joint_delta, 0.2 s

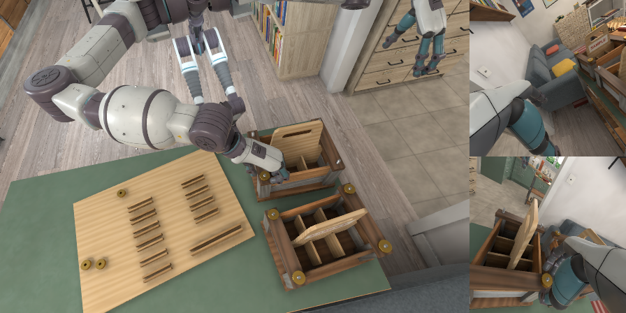R joints 130 37 -91 93 94 -53 -1, 829 -18 914, 2 1 -100, 55 83 2, 40, tips 21 28 153, 34 88 155, 9 88 154. L joints 83 72 -14 111 72 -93 24, 679 498 1046, 0 1 -100, -100 -1 0, 119, tips 21 14 152, 30 -130 154, 6 -130 154. Torso joints 282. Camera 1088 -155 1523, -49 11 -86, 34 94 -7

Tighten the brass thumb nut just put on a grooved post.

R460485555441619447261500t500501500i500500500m500500500
